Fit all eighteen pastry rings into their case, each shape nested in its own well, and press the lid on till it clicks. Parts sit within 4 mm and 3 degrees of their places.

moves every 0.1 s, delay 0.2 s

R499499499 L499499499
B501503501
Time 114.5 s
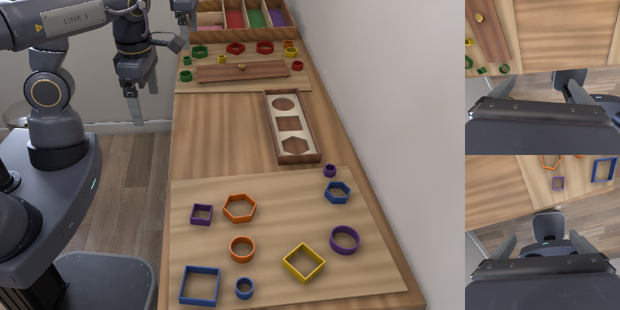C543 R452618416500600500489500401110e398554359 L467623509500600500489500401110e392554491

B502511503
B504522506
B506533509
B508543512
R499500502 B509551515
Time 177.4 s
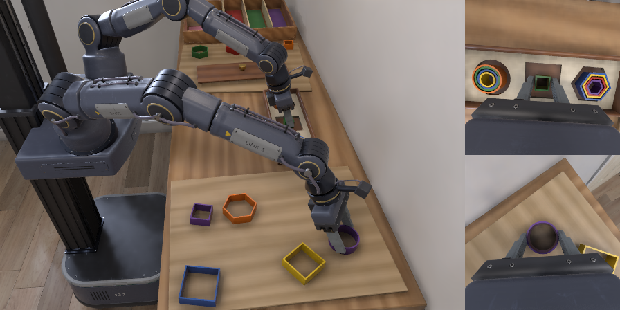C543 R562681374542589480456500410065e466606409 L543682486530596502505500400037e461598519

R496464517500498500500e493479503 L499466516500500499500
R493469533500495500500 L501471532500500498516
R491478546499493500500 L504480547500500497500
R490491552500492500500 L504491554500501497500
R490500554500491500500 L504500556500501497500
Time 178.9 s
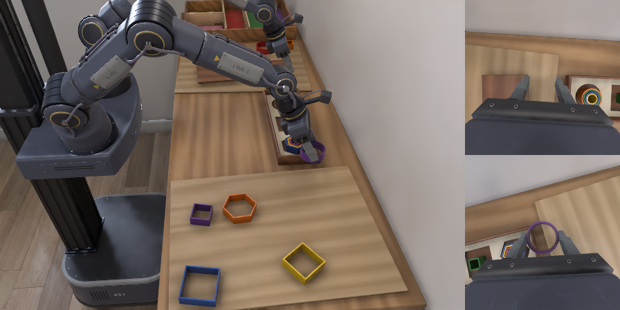C543 R552669440546589496491500400065e457579430 L551669551543590501502500400053e455581557

R489500557500491500500 L505500555500501496500
R489499555500491500500 L506500554500500496500
R490498556501490500500 L507500555500500496500
R489499555501491500500 L505499552500501496500
R488500556500491500500e503504521 L504498552500501496500
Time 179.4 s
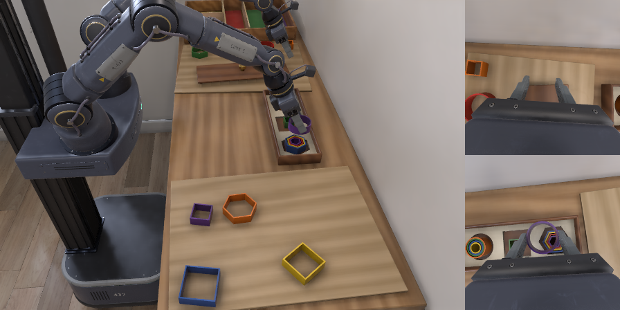C543 R548669469546589503507500400065e457576442 L554669579549587501501500400053e453585573

R489499556500491500500 L503498552500501497500
R491499554501491500500 L503500552500500497500
R492502554501491500500 L504503552501500496500
R492504550500492499500 L504506548500501496500
R494506537500494500500 L503508535500501497500
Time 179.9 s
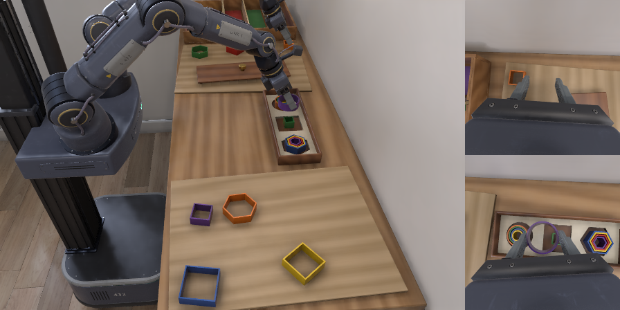C543 R543669498545589511523500403065e458578454 L557669607554584500500500400053e452595588

R495508524500495500500 L502511523500500498500
R498508511 L501510509
R499507503 L500507502
L499503500
R499501499
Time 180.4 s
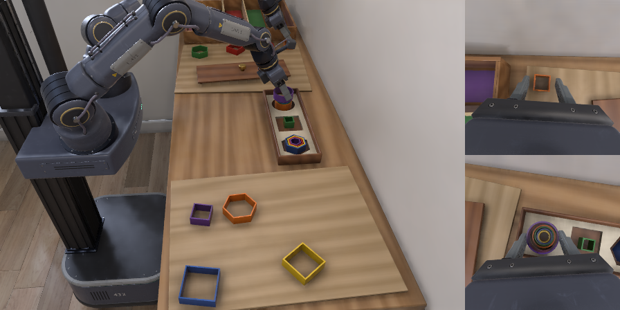C543 R541673513544589515532500405065e460582463 L559675621557582499499499400053e453608594

hold
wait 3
R499499497 L499498498
R499499496 L499497496
hold
hold
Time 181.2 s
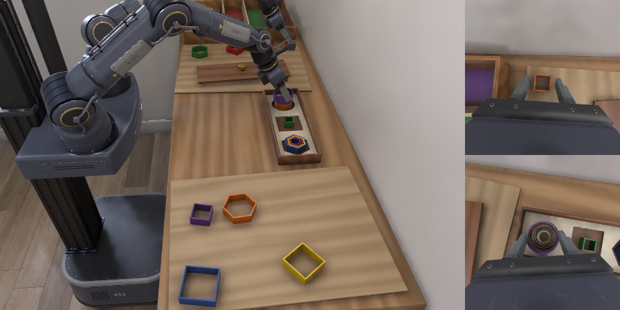C543 R541674513544589515532500405065e461583463 L559675621557582499499500400053e454608594

L498499499
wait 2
R500500499500499500500 L499500499
R500502499 L499502499
R500503499 L499503500
R500503499 L499503500
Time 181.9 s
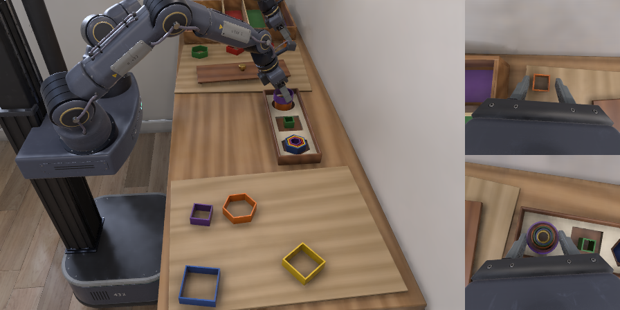C543 R542674513544589515532500405065e461583463 L559676621557582499499500400053e453608594

R500503499 L498502500
R499504499 L498503500
R498504499 L498503499
R498505499 L498504499
R498505499 L498503498
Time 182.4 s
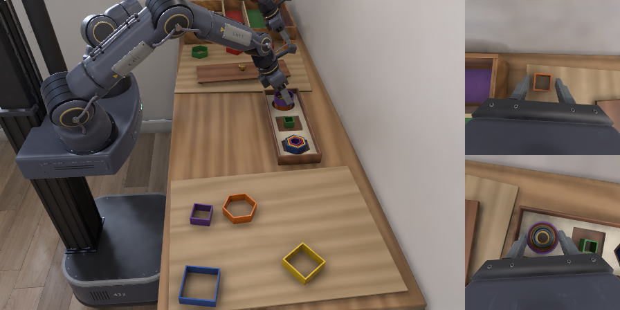C543 R542676513544589515532500405065e461584463 L558678621557582499499500400053e454609595

R499506499 L498503498
R499505499 L499503498
R500505499 L499503499
R500504499 L499503499
R500503499500500500514 L499502499501500499480
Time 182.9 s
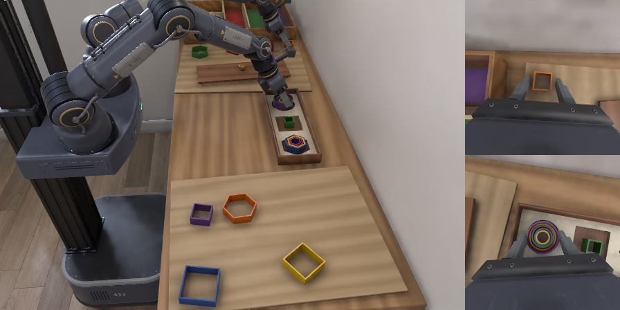C543 R542679513544589515532500405065e462586464 L558680621557582499499500400053e454610595

R499502499500500500508 L499502499
hold
hold
hold
hold
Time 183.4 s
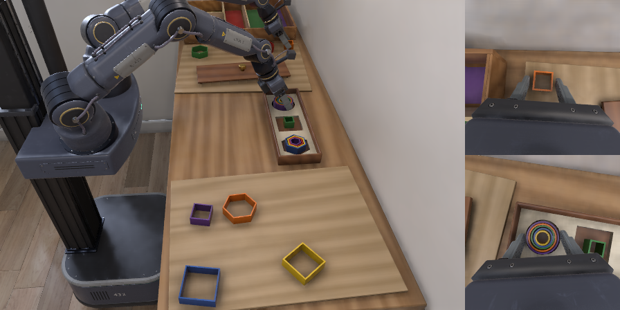C543 R542681513544589515532500405078e463587464 L558682621558582500499500400048e454610595

hold
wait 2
R500487499 L498486498
R500474496 L498473496
R493466485501501500500 L495465483
R485471472500503501489 L493470468
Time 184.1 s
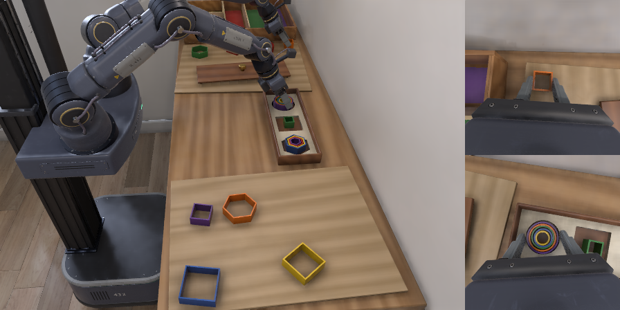C543 R542678513544589515533500405073e462586464 L558678621558582500499500400038e453609595

R479482460500505501500 L492478454500499500500
R476494453499505502500 L492490448
R474500449499505502500 L494497444
R474500449499506502500 L496499444500499501500
R473500450500506502500 L497500444
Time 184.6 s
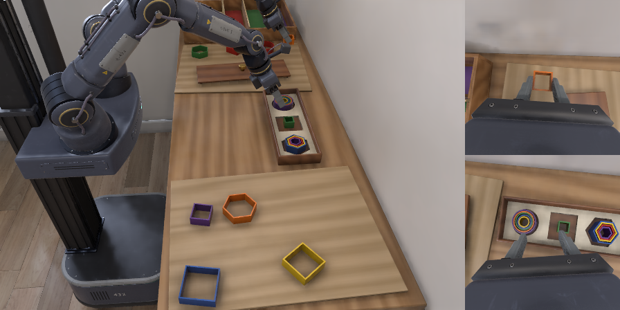C543 R533668495543590512526500404062e454573454 L555668601558582500500500400038e450592588

R473499451500506503500 L496500446500499500500
R473499451499505503500 L494500447
R474500450499505502500 L493499446500499500500
R474501450499506502500 L492498447500499500500
R473501450500506502500 L492498445500499500500
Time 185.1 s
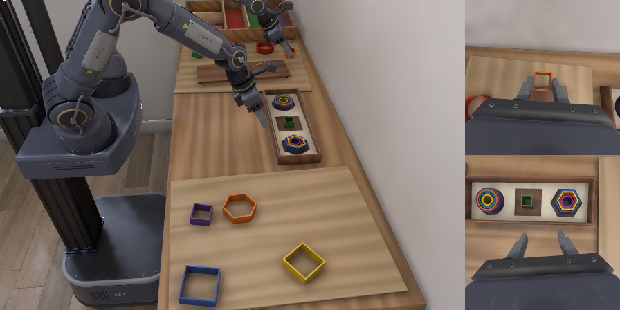C543 R520668470541591507517500401062e444564440 L553668573557582501502500400038e451582573

R473500452500505502500 L493499445
R475500453500505503500 L494500445500499500500e502495461
R475500452499506503500 L493500445
R475500451499506502500 L492499446500499500500
R475500451499506502500 L493498447
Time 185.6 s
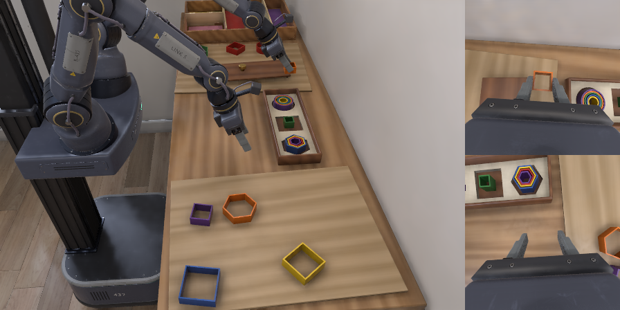C543 R506669445537593503507501400062e433559428 L550668545557582502504500400038e451576553

R475499450500506502500 L493499445500499500500
R476498451500505502500 L494500445
R475498450500505502500 L493499443500499499500
R474499451500506503500 L493499443
R473501452500506503500 L494500443500499500500
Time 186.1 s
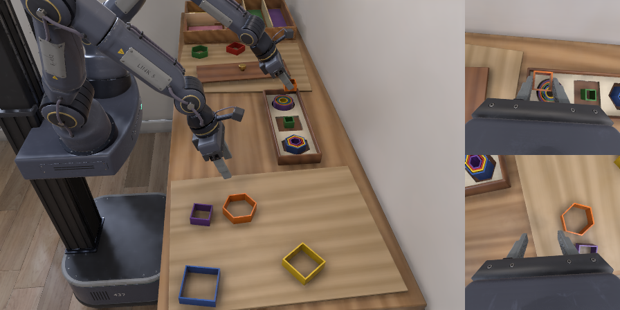C543 R494669419535594499497500400062e420557417 L546668516557582503505500400038e449576531

R475504456499505502500 L495503447
R477507460499505502500 L495506451
R482509471500504501500 L496509464
R489511481500503501500 L498510478
R494510492 L499510491
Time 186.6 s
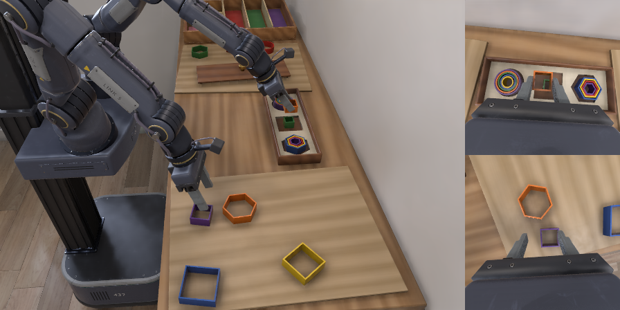C543 R481671395530595496487500401062e412557411 L543670488557582504506501400038e446581511

R497508498 L499508498
R498504501
hold
L499499501
L499499501500499500500
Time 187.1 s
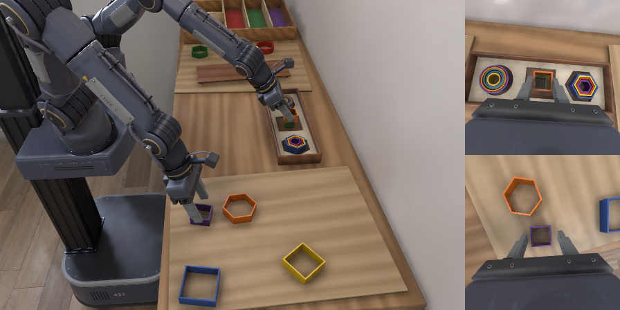C543 R479676392530595496485500401062e414558409 L543674485557582504506500400038e447585507

hold
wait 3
R499499502 L499500502
R499499503 L499500503
hold
R499499502 L499499502
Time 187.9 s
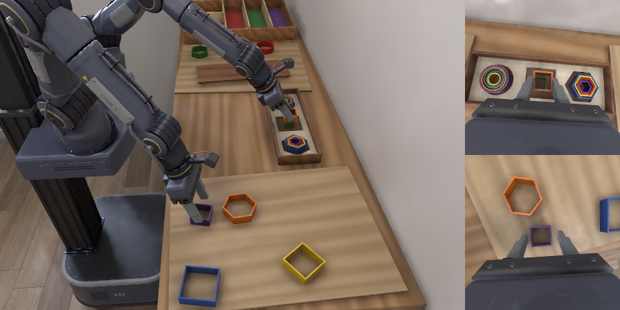C543 R479676392530595496485500401062e414558409 L543674485557582504507500400038e447586506

hold
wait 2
R499501501 L499499501500501499500
R499502502 L498500501
R499503502 L498502500
R499503502 L498504500
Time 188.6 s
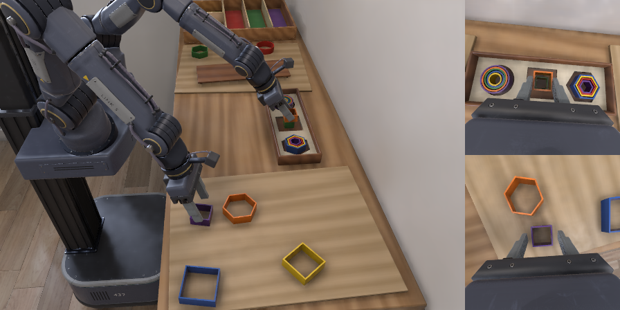C543 R479676393530595496485500401062e415558409 L543675485558581504506501400038e447585507

R498503501 L499504501
R498503501 L499504502
R499498501 L499499501
hold
hold
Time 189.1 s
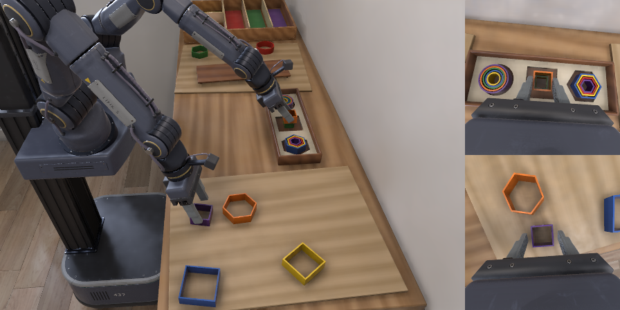C543 R479678393530595496485500401062e416559409 L543676485558581504506501400038e447586506

hold
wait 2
L498499501
R499500501 L498498502
R499501501 L498497502500501501500
R499502502 L498498502
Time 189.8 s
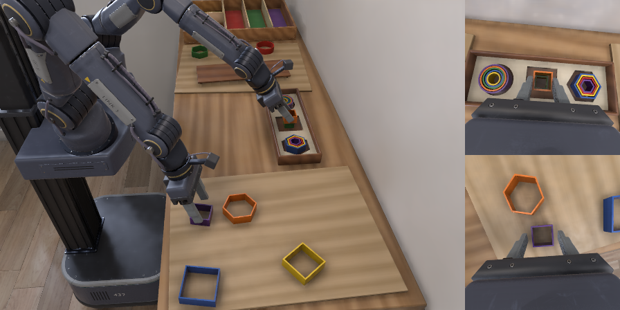C543 R479677393530595496485500401062e415559409 L543676485558581504506501400038e447586506

R499502502500501500500 L498500502
R499502501 L498501502
R499501501 L498502501
R499501501 L499503501
R499501500 L498504501
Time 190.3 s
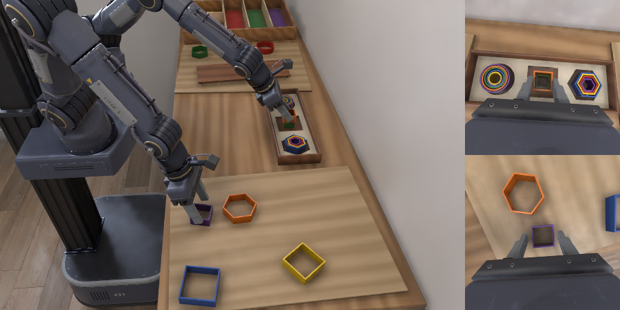C543 R479679394530595495484500401062e417559409 L542676486557582504505501400038e447585507

R499499501 L499499501500500500500
R500498501 L498499501
hold
hold
hold
